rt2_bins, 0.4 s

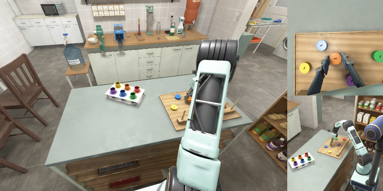R 556 -349 50, 22 6 -97, 25 -97 0, 43. Base. Camera 1 115 643, 72 -17 -67, -23 -97 0

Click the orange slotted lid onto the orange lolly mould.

0 157 191 150 128 127 107 203 128 128 128
